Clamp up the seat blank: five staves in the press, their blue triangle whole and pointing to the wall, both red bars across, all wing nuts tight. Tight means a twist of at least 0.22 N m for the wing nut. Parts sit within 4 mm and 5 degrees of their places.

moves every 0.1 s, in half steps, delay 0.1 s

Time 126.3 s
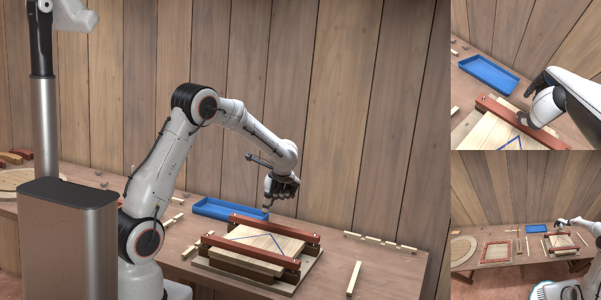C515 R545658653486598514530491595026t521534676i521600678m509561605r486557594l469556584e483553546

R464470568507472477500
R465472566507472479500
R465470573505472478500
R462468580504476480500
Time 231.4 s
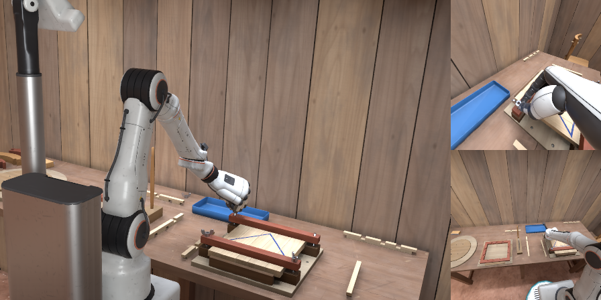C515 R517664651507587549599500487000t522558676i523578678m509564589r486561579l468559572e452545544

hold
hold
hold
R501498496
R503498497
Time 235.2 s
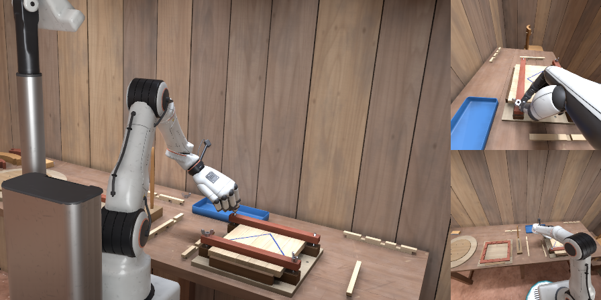C515 R514666653533587537575500433000t522558676i523578678m509564589r486561579l468559572e451554564

hold
R501494496498494499500
R504492495496486501500t504516495i503483493
R506492494494478505500
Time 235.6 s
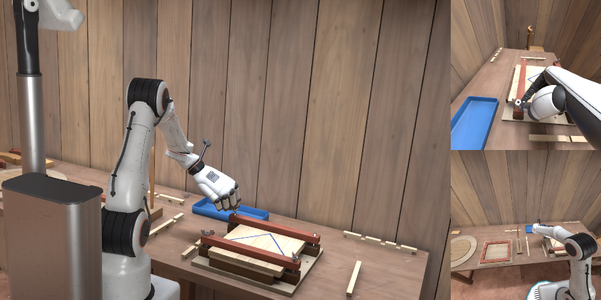C515 R514665652531588537578499437000t522558676i524577678m509564589r486561579l468559572e451553563

R508496494492474506500
R510496495491470503500
R508498496491470503500
R508496496492470504500
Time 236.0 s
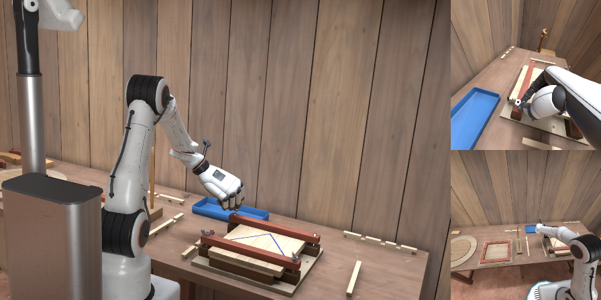C515 R515665652521591536588498453000t522558676i524577678m509564589r486561579l468559572e451551558

R510496495492470504500
R508498494492470506500
R508498496492470506500
R506498495492474504500
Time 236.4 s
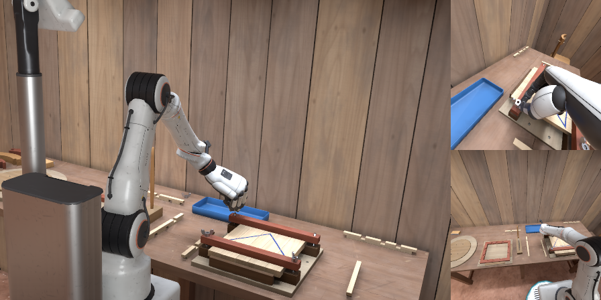C515 R517665652509594534597499475000t522558676i524577678m509564589r486561579l468559572e453548553

R506498495495480503500
R503496497498490499500
hold
hold
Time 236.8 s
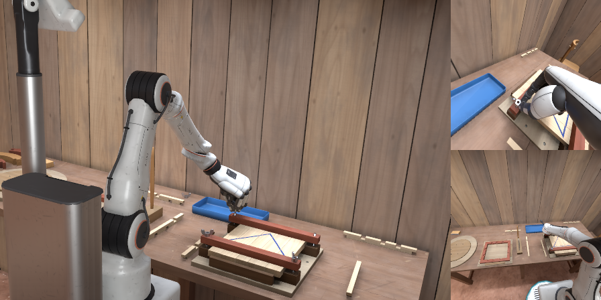C515 R517665651504595531599500487000t522558676i524577678m509564589r486561579l468559572e453547550

hold
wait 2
R499500497
hold
hold
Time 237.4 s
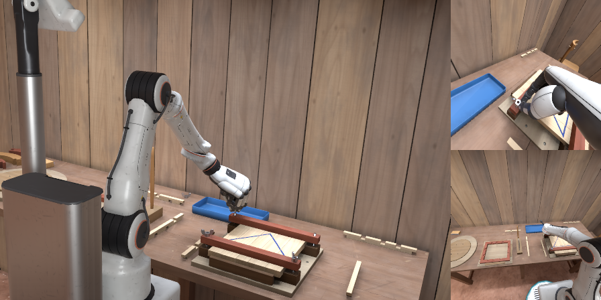C515 R517665651505595531599499487000t522558676i524577678m509564589r486561579l468559572e453547550

hold
R501498498499498502500
R501500498
R501502498
R501504498
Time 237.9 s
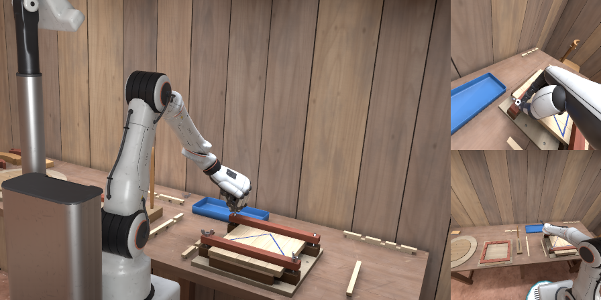C515 R517666651503595531599500488000t522558676i524577678m509564589r486561579l468559572e453547550

R501504498
R501506496
R501506498
R499506497500502500500
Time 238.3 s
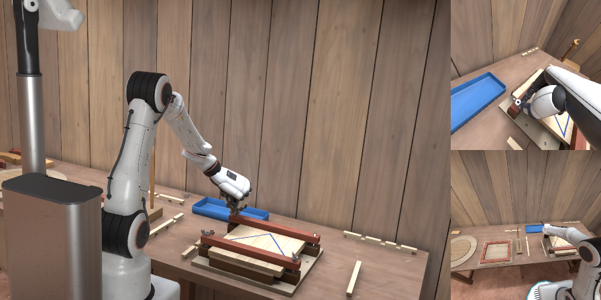C515 R517667651503595531599500488000t522558676i524577678m509564589r486561579l468559572e454548551

R496502499500514500500
R494500500500526500500
R492500500500534500500
R491500501500536500500
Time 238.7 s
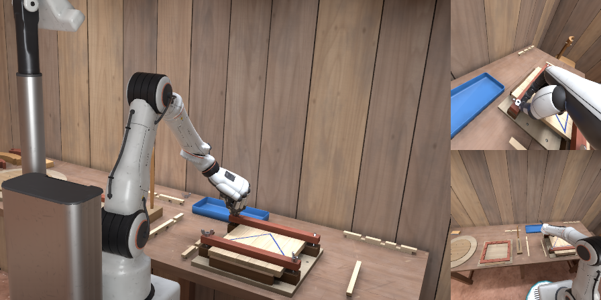C515 R517668651507595530598500478000t522558676i524577678m509564589r486561579l468559572e454549554

R491500501500536500500
R491500501499536502500
R491500501499534502500
R493500502500532500500
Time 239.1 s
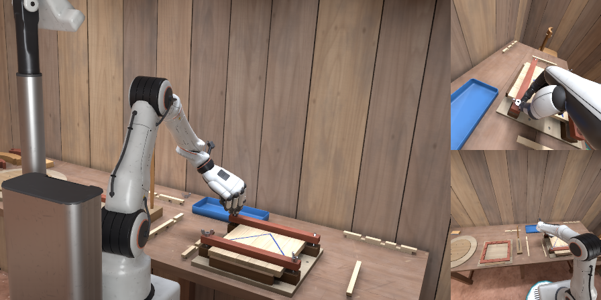C515 R516668652514595528588500452000t522558676i524578678m509564589r486561579l468559572e453552561

R493500502500528500500
R493498502500522500500
R496494501499512502500
R498488499499504502500
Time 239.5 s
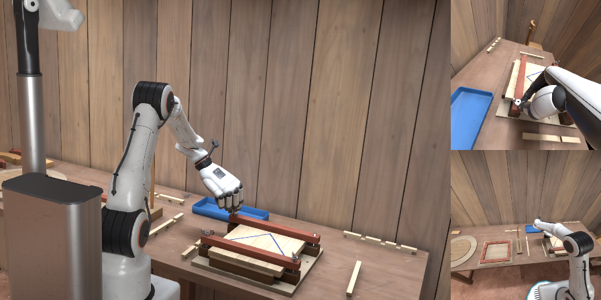C515 R514668652520595524576500435000t523558676i524578678m509564589r486561579l468559572e453556568

R501484498
R501482498
R501482498
hold
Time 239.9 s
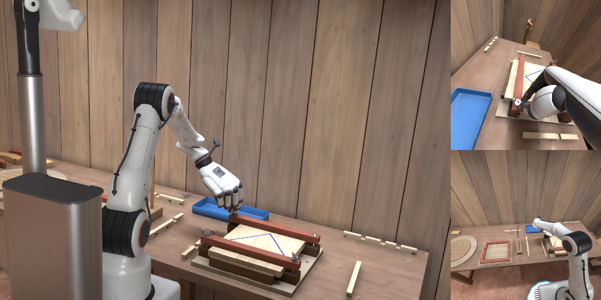C515 R514667652520595523574501433000t523558676i524578678m509564589r486561579l468559572e454557568

hold
hold
R501490504496500507500t502508497i501491497
R503490509491500514500t501500500i501500500
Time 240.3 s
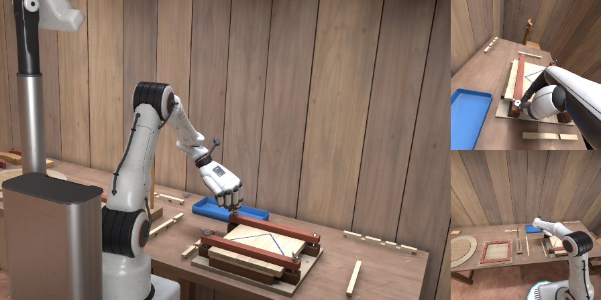C515 R514666652519596522574501433000t523558676i524578678m509564589r486561579l468559572e454557568

R505490512490498518500t500499500i500501500
R503494511490498520500t500497500
R501502509488498519500t500496500i500500499
R501504511488498517500t500496500i500500499
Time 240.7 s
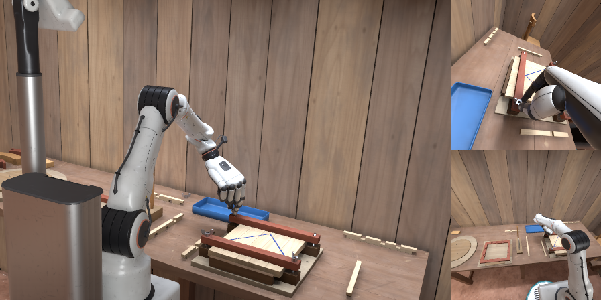C515 R515665655506599514574505433000t523557676i524583679m509564589r486561579l468559572e457560572

R501502511490498518500t500489501i499506499m500497504r500498505l501498505
R501502509490498518500t499485501i498513499m500499505
R501502504494500513500t499481500i498519498m500499511r500498510l501497508
Rt499486500i498516499m500501507r500498507l501499505
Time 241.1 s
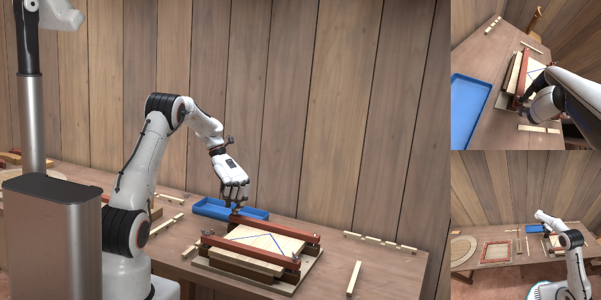C515 R514665657494600506574509433012t522544677i522593678m509562593r486559584l469557576e461565577

Ri499505500m500500504r500500505l500500504
Ri500497501m500500506r500500503l501500502
Rr500500503l500500502
Rm500500503l501500502
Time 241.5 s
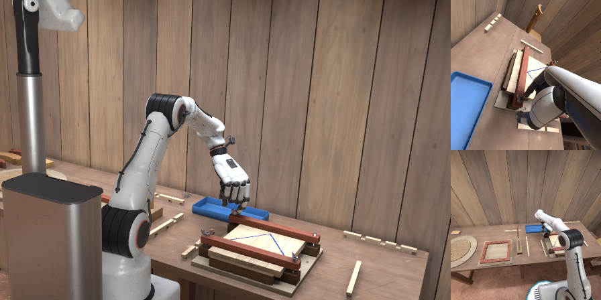C515 R514665657493600506574510433027t521533677i521601678m509562603r486558592l469556582e461566578

Rm500500502r500499502l500500502
R503498499
Rl501499501
Rl501499501
hold
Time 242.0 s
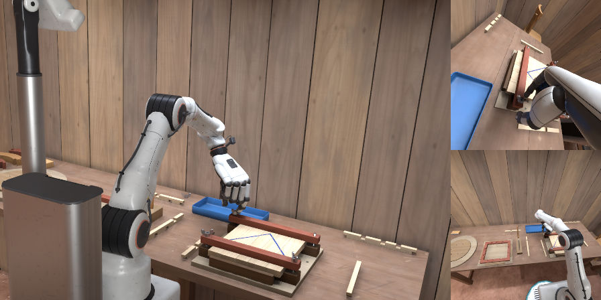C515 R515665657493600506574510433027t521533677i522600678m509562605r486557594l470555584e461566578

hold
R487498490501500498500
R473500487
R464500501501498498500
R464498520
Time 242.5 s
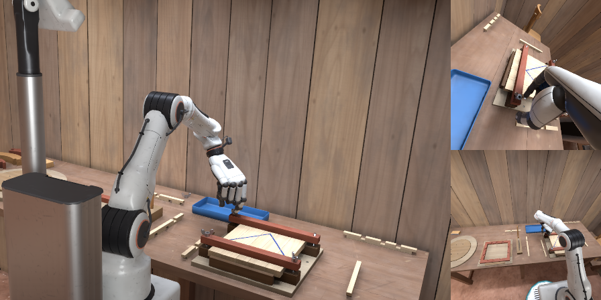C515 R511666656494600507574509433027t521533677i522600678m509562605r486557594l470555584e460564577

R476500537
R494500546i500497500
R519500539i500496500
R540500525i500495500
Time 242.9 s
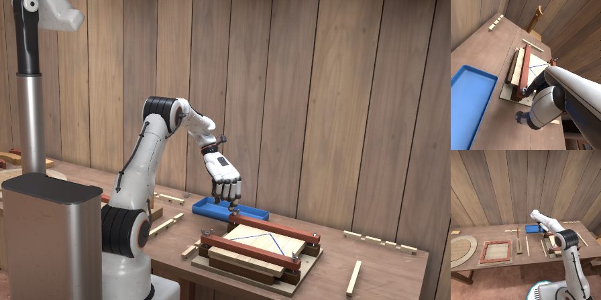C515 R508666665494600506574508433028t521533677i521602678m509562605r486557594l470555584e459570583

R551500503i501496500
R550500480
R534498458i500503500
R512498447
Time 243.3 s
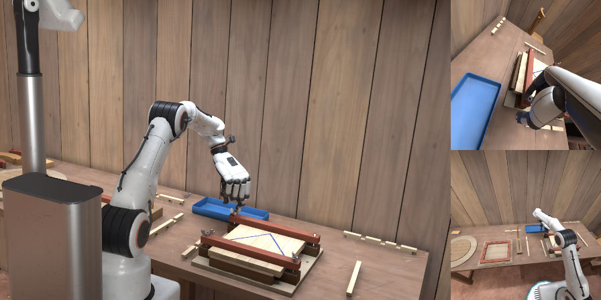C515 R516666664494600506574508434025t521533677i522595678m509562605r486557594l470555584e462572584

R484498451i499505500
R463498463i499505501
R452498487i499504500
R452500514
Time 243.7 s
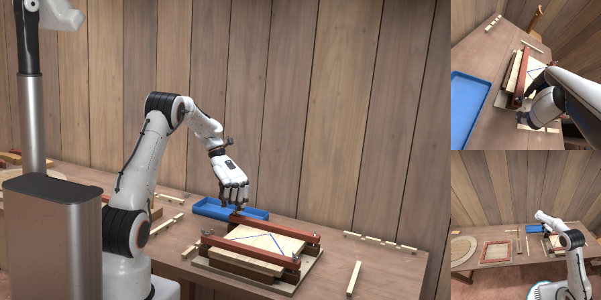C515 R511666656494600507575509434028t521533677i521603679m509562605r486557594l470555584e459564576

R468502536
R488500546i500497500
R514498542i501495500
R534498532i501494500
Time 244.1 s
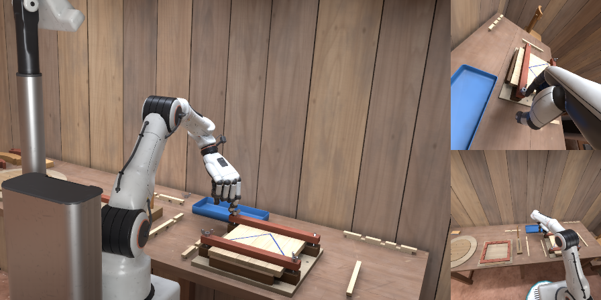C515 R507666663494600506574508433029t521533677i520604678m509562605r486557594l470555584e458568581

R551498512
R554500489i501498500
R539500464
R520498450i500502500
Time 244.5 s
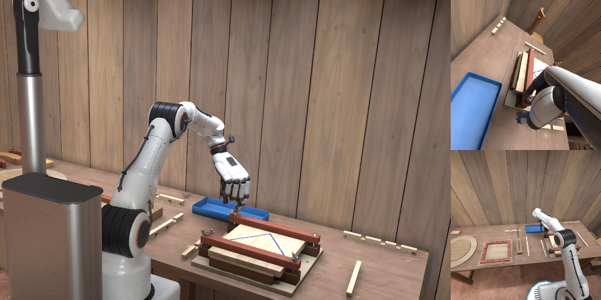C515 R517666664494600506574509434025t521533677i522596678m509562605r486557594l470555584e463571583

R493496448i499504500
R471496458i499504500
R456496480i499504500
R451498504i499502500
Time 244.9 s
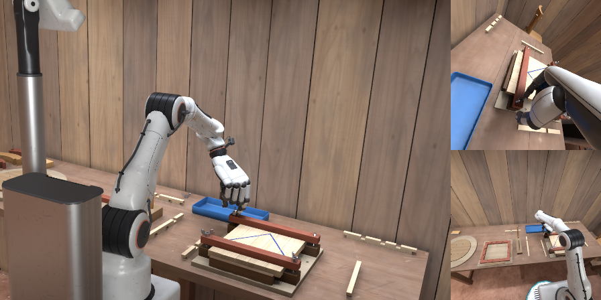C515 R512666656494600507575509434028t521533677i522601678m509562605r486557594l470555584e460564576

R460500527
R477500541i499498500
R503498543i500496500
R526500537i500495500
